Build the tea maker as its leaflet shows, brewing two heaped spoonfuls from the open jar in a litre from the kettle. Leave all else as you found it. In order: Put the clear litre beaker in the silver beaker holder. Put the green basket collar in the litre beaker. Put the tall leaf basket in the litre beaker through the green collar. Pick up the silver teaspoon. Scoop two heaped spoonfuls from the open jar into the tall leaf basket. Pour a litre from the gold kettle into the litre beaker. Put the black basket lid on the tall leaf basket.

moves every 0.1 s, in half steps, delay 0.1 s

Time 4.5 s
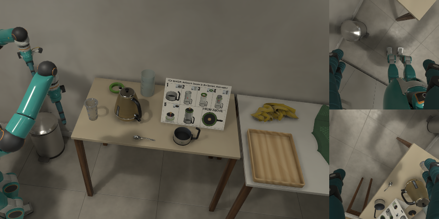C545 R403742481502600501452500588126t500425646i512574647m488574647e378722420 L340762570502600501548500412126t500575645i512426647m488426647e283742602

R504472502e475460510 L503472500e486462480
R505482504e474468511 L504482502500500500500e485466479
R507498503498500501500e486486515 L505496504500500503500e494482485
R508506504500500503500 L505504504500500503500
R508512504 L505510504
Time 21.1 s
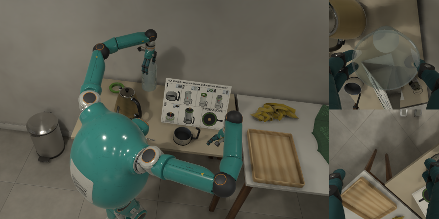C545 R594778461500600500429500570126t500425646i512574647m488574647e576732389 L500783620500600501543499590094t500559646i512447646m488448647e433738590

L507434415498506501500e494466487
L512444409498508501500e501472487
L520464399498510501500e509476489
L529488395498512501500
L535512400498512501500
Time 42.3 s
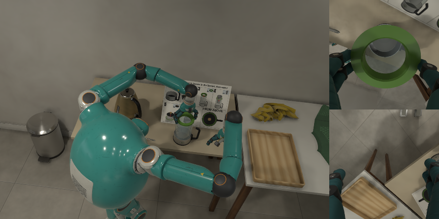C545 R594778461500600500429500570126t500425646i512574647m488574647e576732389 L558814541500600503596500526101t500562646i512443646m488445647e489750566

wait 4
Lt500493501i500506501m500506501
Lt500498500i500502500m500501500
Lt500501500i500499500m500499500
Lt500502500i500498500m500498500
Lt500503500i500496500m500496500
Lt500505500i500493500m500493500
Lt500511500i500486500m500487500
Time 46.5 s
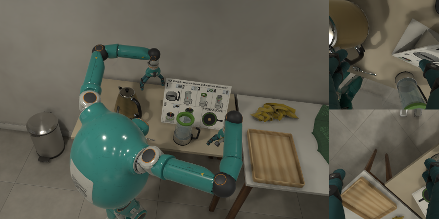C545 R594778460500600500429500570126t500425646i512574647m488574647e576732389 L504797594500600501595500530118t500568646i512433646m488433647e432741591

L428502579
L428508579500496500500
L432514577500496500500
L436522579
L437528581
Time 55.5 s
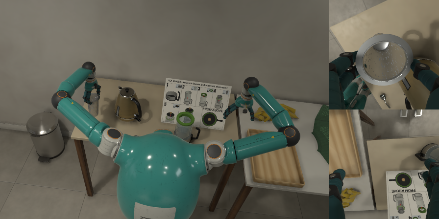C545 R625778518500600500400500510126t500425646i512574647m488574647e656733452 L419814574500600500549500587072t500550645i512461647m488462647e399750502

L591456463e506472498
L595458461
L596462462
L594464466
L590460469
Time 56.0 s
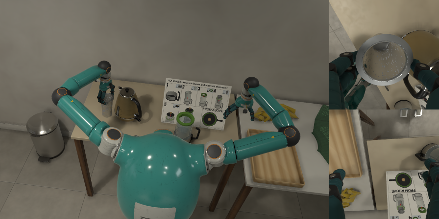C545 R625778518500600500400500510126t500425646i512574647m488574647e656732452 L443803564500600500549500587071t500550645i512461647m488462647e401744503

L596456470499502498500
L600454472499504498500
L602454475500510500500
L602456478502516499500
L600456479503520498500e555474537
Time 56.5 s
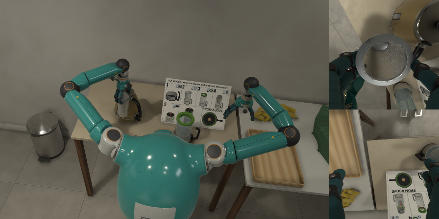C545 R625778518500600500400500510126t500425646i512574647m488574647e656732452 L469791557500600500552500585071t500550645i512461647m488462647e410740511

L597456481502524496500e558472535
L599456482502526496500
L603458484503528498500
L605458486505528497500
L603460487505528497500
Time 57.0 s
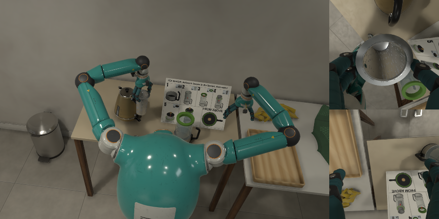C545 R625778518500600500400500510126t500425646i512574647m488574647e656733452 L497780552502600503570496571071t500550645i512461647m488463647e427733521

L605464486503528498500
L608470483503528498500
L607480482505526497500
L606488480505526497500e586486508
L606498480503522498500e588490504
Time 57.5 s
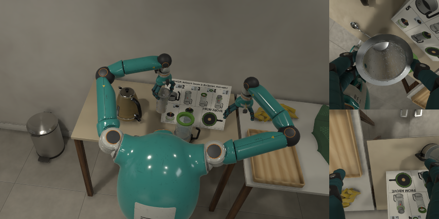C545 R625778518500600500400500510126t500425646i512574647m488574647e656733452 L525771547505600506586493551071t500550645i512461647m488463647e451729528

L605508483502518496500e592498502
L597516486502514496500
L585516489502508499500
L564514490
L543510492
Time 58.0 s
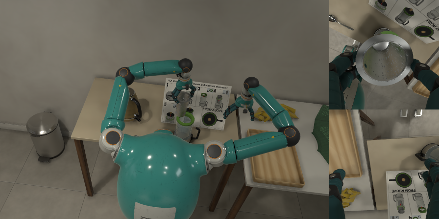C545 R625778518500600500400500510126t500425646i512574647m488574647e656733452 L552773543508600506593491537071t500550645i512461647m488463647e475728528

L519506496
hold
L500500500
L500500500
L500502500
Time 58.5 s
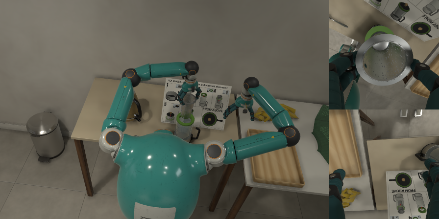C545 R625778518500600500400500510126t500425646i512574647m488574647e656733452 L558775542508599507593490537071t500550645i512461647m488463647e480729527

L502512499500502497500
L502526496
L500542497500500500500
L499554496
L499562496
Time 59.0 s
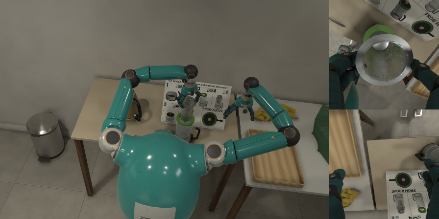C545 R625778518500600500400500510126t500425646i512574647m488574647e656733452 L558782542509599507593489536071t500550645i512461647m488463647e479732529

L498562497
L498562497
L502560499
L503556500
L502552503
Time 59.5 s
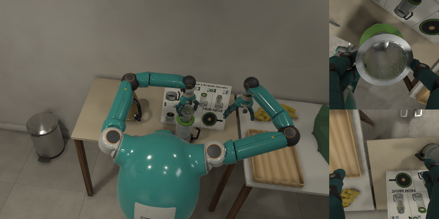C545 R625778518500600500400500510126t500425646i512574647m488574647e656733452 L558798541509599507593490536071t500550645i512461647m488463647e478740532

L501542502
L498530501
L498522501
L498518501
hold
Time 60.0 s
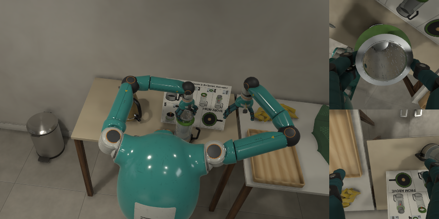C545 R625778518500600500400500510126t500425646i512574647m488574647e656733452 L558808541509599507593490536071t500550645i512461647m488463647e479745533

L500502500
L500500500
hold
Lt500493500i500506499m500504499
Lt500498500i500502500m500501500
Lt500501500i500499500m500499500
Lt500502500i500498500m500498500
Lt500503500i500496500m500496500
Lt500504500i500495500m500495500
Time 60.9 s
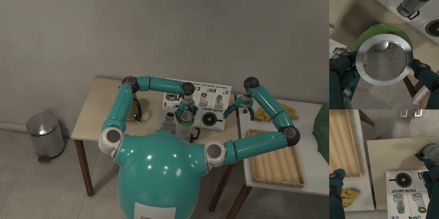C545 R625778518500600500400500510126t500425646i512574647m488574647e656733452 L558809541509599507593490536074t500552645i512460647m488462646e479746533

Lt500511500i500483500m500480500
Lt500515500i500479500m500471499
Lt500510500m500470498
Lt500502500i500491499m500483498
Lt500498500m500499500
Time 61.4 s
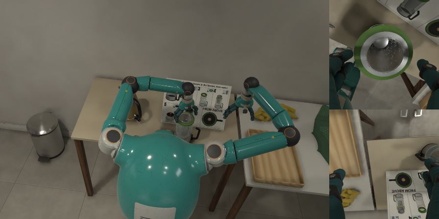C545 R625778518500600500400500510126t500425646i512574647m488574647e656733452 L558809541508599507593490536112t500566645i512439647m488435646e479746533

Lm500506501
L500498500m500507501
L500486500
L502470499
L502458499
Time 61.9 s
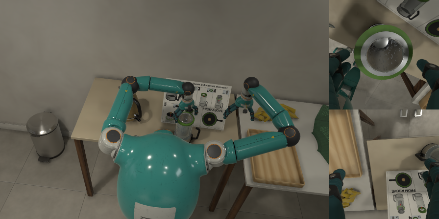C545 R625778518500600500400500510126t500425646i512574647m488574647e656733452 L558808541509599507593490536111t500564645i512437646m488436646e478745533

L499454498
L499458498
L502468499
L502482499
L500494500
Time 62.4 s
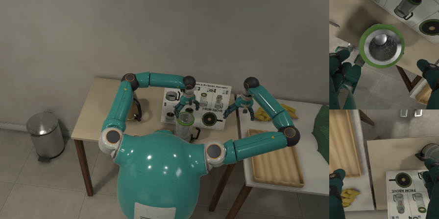C545 R625778518500600500400500510126t500425646i512574647m488574647e656733452 L558797541509599507593489536111t500564645i512437646m488437646e479740532

hold
hold
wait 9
L483498500
L460496499498500501500
L432492496
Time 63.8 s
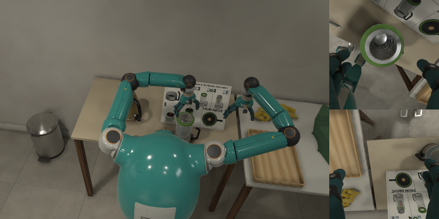C545 R625778518500600500400500510126t500425646i512574647m488574647e656733452 L557796541509599507593490536111t500564645i512437646m488437646e477739532

L412490496498500501500
L399488495
L392488495498500504500
L390488496496500505500
L393484497
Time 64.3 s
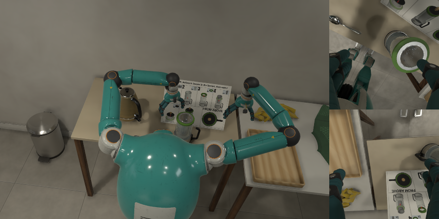C545 R625778518500600500400500510126t500425646i512574647m488574647e656733452 L533793540508600506593491536110t500564645i512437646m488437646e454738532

L393482494497500502500e402488468
L392480492498500504500
L393482494498500504500
L393484497498502504500
L390488496497502502500
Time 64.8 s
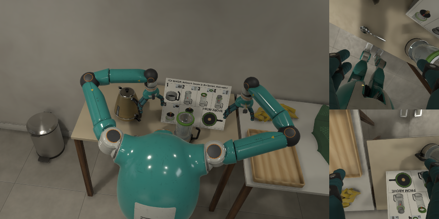C545 R625778518500600500400500510126t500425646i512574647m488574647e656733452 L501788538505600504593494536110t500564645i512437646m488437646e423736520

L386490497498500504500
L389490495498500504500
L392488492498500504500e430496424
L393484494497500502500e438494421
L390480496498500504500
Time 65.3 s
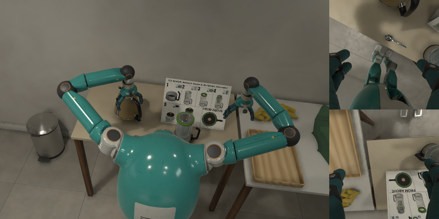C545 R625778518500600500400500510126t500425646i512574647m488574647e656733452 L474785537503600503593496536110t500564645i512437646m488437646e405737505

L391480498496500505500
L394478498
L400484499
L408488498500500503500
L433492498
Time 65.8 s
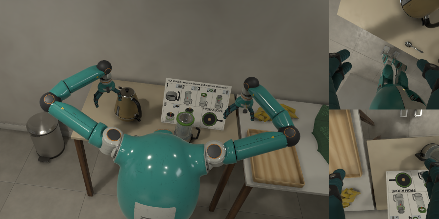C545 R625778518500600500400500510126t500425646i512574647m488574647e656733452 L445780536501600501593499536110t500564645i512437646m488437646e392737484

L456494499
L478496500498498501500
hold
hold
hold
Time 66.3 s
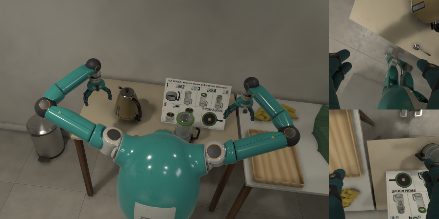C545 R625778518500600500400500510126t500425646i512574647m488574647e656733452 L434779536500600500593500536110t500564645i512437646m488437646e390737478

B500498506
B500493516
B500488528
B500483539
B500479549
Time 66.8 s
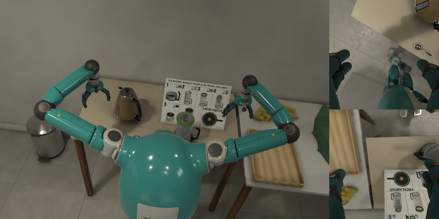C545 R623778523500600500400500505126t500425646i512574647m488574647e658733457 L433779532500600500591500541110t500564645i512437646m488437646e391737472

B501475557
B501472565
B501469571
B501467575
B502466578
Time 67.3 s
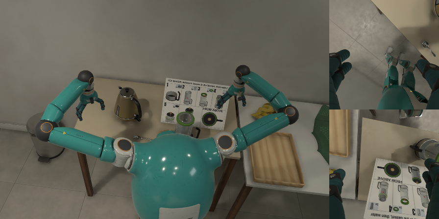C545 R617778543500600500401500483126t500425646i512574647m488574647e665733487 L429779509500600500580500560110t500564645i512437646m488437646e402737442

B502466579
B502467578
B501468575
B501470571
B501472565
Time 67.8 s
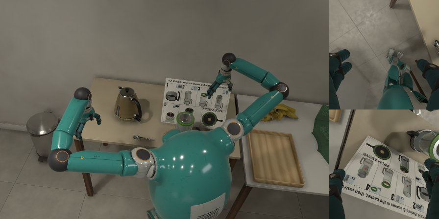C545 R603778567500600500411500455126t500425646i512574647m488574647e664733527 L432779481500600500559500580110t500564645i512437646m488437646e426737408

B501475558
B500479549
B500483539
B500488528
B500493516
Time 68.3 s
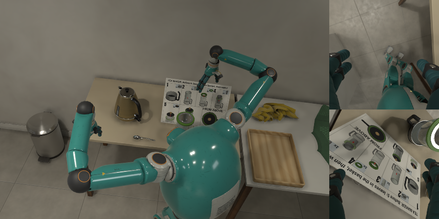C545 R589778581500600500422500438126t500425646i512574647m488574647e657733554 L439779461500600500542500591110t500564645i512437646m488437646e447737389

hold
hold
hold
hold
hold
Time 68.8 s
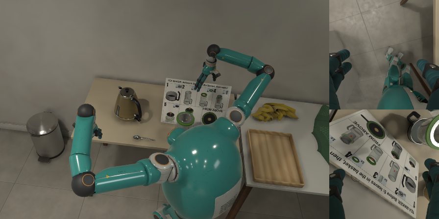C545 R586778582500600500423500436126t500425646i512574647m488574647e656733558 L440779459500600500539500592110t500564645i512437646m488437646e451737387

R487508492t500501500i500499500m500499500
R469514483500498500500t500510500i500490500m500490500
R447522473500496500500t500512500i500488500m500488500
R431528468500494500500t500511500i500489500m500489500
R423536463500490500500t500508499i500490499m500490499
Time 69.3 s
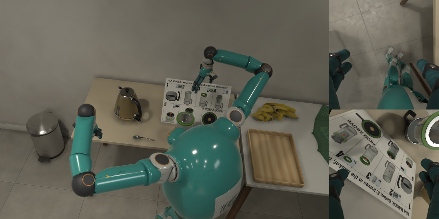C545 R580781579500600500424500435115t500433646i512565647m488565647e652731560 L440779459500600500539500592110t500564645i512437646m488437646e451737387

R419542461500488500500t500507500i500489500m500489500
R415544462500488500500t500506500i500489500m500489500e424488531
R412544464500486500500t500506500i500488500m500488500e415486528
R413544466500484503500t500507499i500489496m500489496
R416546463500482503500t500508500i500489492m500489492
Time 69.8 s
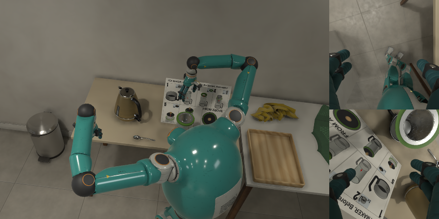C545 R558792569501600500432501427089t500444646i512550647m488550647e632728569 L440779459500600500539500592110t500564645i512437646m488437646e451737387

R415550462501480502500t500508500i500487486m500487486
R414554460500480500500t500508497i500488487m500488487
R417560458498478501500t500509494i500489491m500489491
R420564456500476503500t500509490i500490496m500490496
R429564454501474502500t500512487i500494499m500494499
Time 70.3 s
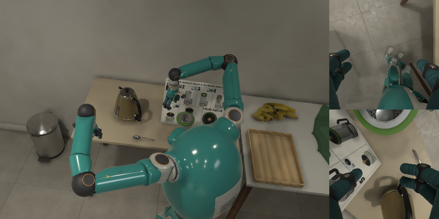C545 R532808557501600500448500414054t500458642i512529631m488529631e600733574 L440779459500600500539500592110t500564645i512437646m488437646e451737387

R435564453501472502500t500511489i500495500m500495500
R440566452501470502500t500509493i500495500m500495500e418530491
R443568450498470501500t500506498i500495500m500495500e419534486
R449574448498468501500t500505500
R457578449501470502500t500505500
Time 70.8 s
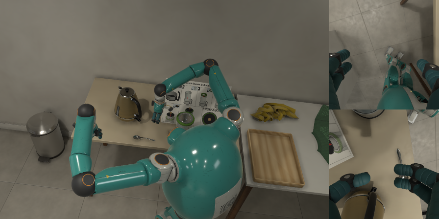C545 R517824545501600500470500405033t500472629i512521631m488521631e582741572 L440779459500600500539500592110t500564645i512437646m488437646e451737387

R472582456501476502500
R482574467501482502500t500507498i500497499m500497499
R491558477500488500500t500501500i500499500m500499500
R496540483498494501500t500504498i500496498m500496498
R499520491t500501501i500501500m500501500
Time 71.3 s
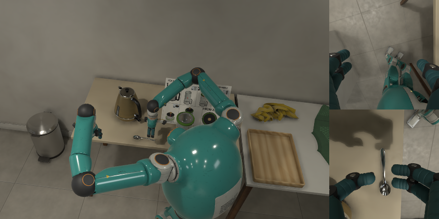C545 R509844535501600500491500400022t500479628i512518630m488518630e568753568 L440779459500600500539500592110t500564645i512437646m488437646e451737387

Rt500501501
R500500500
hold
R503502500
R504510502
R506522505
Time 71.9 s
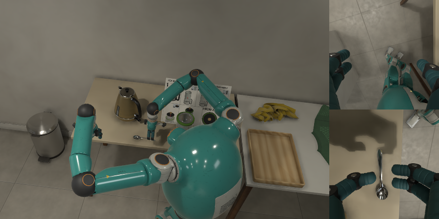C545 R509847534500600500491500400022t500479630i512519630m488519630e567755568 L440779459500600500539500592110t500564645i512437646m488437646e451737387

R510534508
R510542508
R508538504502500499500
R504528502
R501514502
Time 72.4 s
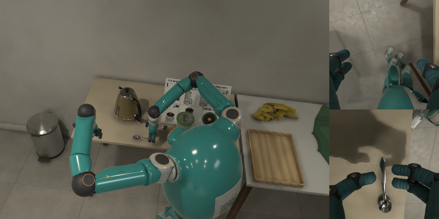C545 R512856535500600500491500400022t500479630i512519630m488519630e568761568 L440779459500600500539500592110t500564645i512437646m488437646e451737387

R501506502
hold
hold
hold
R498506501
R497512502500500503500
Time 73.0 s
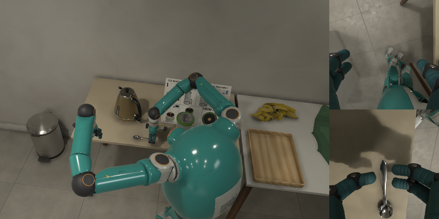C545 R512858535500600500491500400022t500479630i512519630m488519630e567762568 L440779459500600500539500592110t500564645i512437646m488437646e451737387

R498516501
R500514503
R500514500
R500512500
R500508500
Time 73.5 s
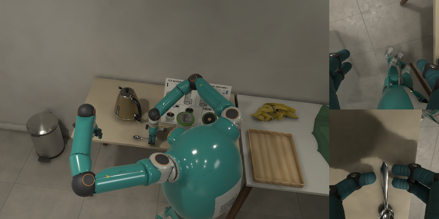C545 R511861536499600500491500400022t500479630i512519630m488519630e567764568 L440779459500600500539500592110t500564645i512437646m488437646e451737387

R500504500
R500504500
hold
R500504500
hold
Ri500501501
Rm500501501
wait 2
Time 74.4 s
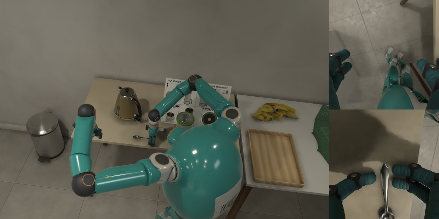C545 R511862536499600500491500400022t500480629i512519630m488519630e567765568 L440779459500600500539500592110t500564645i512437646m488437646e451737387

Rt500505501i500496501m500496501
R500502500
R500502500i500496500m500495500
Rt500503500i500495500m500495500
Rt500503500i500495500m500495500
Ri500495500m500495500
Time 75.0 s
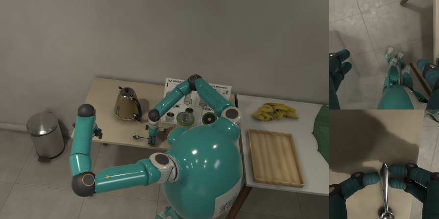C545 R511862536499600500491500400012t500485629i512514630m488514631e567765568 L440779459500600500539500592110t500564645i512437646m488437646e451737387

Rt500503500i500495500m500495500
Rt500503500i500495500m500495500
Rt500499500i500495500m500501500
Rt500500499i500500499m500499499
Rt500502498i500499499m500498499
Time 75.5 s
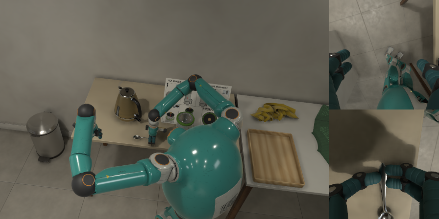C545 R511862536499600500491500400006t500486630i512509631m488510631e567765568 L440779459500600500539500592110t500564645i512437646m488437646e451737387

Rt500504498m500497499
hold
hold
R500494500i500498499
R500486500
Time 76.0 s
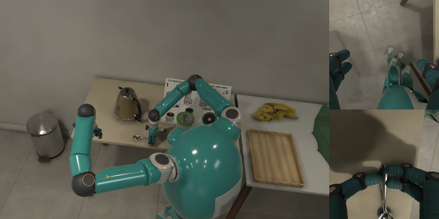C545 R511862536499600500491500400004t500487629i512509630m488509630e567765568 L440779459500600500539500592110t500564645i512437646m488437646e451737387

R499482498
R499480498
R500474497i500498500m500498499
R500468497
R500466497m500498499
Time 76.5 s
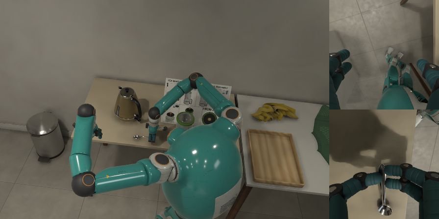C545 R511856535499600500491500400002t500488629i512508630m488508630e568762569 L440779459500600500539500592110t500564645i512437646m488437646e451737387

R500468500t500502499
R500480500
Ri500498499
Rt500503499
hold
